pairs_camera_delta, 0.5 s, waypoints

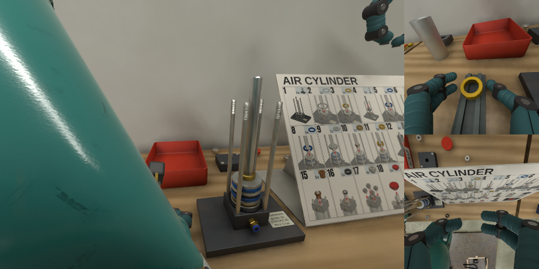R 324 -151 261, 0 95 30, 99 -5 15, 29, tips 0 -24 129, 12 22 130, -12 22 130. L -93 137 271, -33 20 92, 94 14 30, 52, tips 0 35 146, 12 -34 147, -12 -34 147. Base. Head -9 17. Camera 239, 0 -96 -30

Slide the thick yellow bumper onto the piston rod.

R: position x=+0 y=+0 z=+0 thumb thumb_x=+0 thumb_y=-1 thumb_z=+0 index index_x=+0 index_y=+0 index_z=+0 middle middle_x=+0 middle_y=+0 middle_z=+0 | L: position x=+0 y=+0 z=+0 rotation rx=+0.0 ry=+0.1 rz=+0.0 grip=-14 thumb thumb_x=+0 thumb_y=-9 thumb_z=+0 index index_x=+0 index_y=+1 index_z=+0 middle middle_x=+0 middle_y=+10 middle_z=+1 | base forward=+0 left=+0 turn_left=+0.0 | head pan=-0.1 tilt=+0.0
